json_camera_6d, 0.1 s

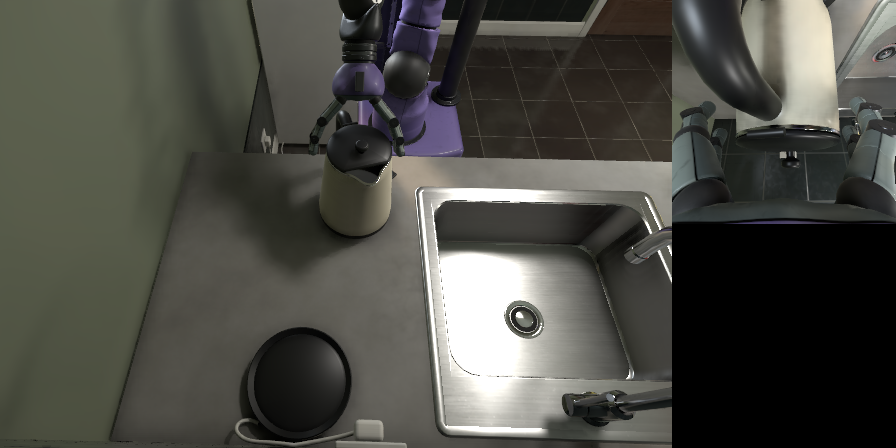R 38 -139 715, -1 94 34, 100 2 -1, 126, tips 18 -82 141, 18 79 143, -18 79 143, -18 -79 143. Camera 724, 0 -50 -86
{"arm": {"position": [0.038, -0.139, 0.715], "rotation": [0.011, -0.341, 0.940, 1.000, 0.017, -0.006], "gripper": 0.126, "thumb": [0.018, -0.082, 0.141], "index": [0.018, 0.079, 0.143], "middle": [-0.018, 0.079, 0.143], "ring": [-0.018, -0.079, 0.143]}}

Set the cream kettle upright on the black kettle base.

{"arm": {"position": [0.038, -0.130, 0.717], "rotation": [0.011, -0.339, 0.941, 1.000, 0.018, -0.006], "gripper": 0.126, "thumb": [0.018, -0.074, 0.144], "index": [0.018, 0.065, 0.147], "middle": [-0.018, 0.065, 0.147], "ring": [-0.018, -0.065, 0.147]}}
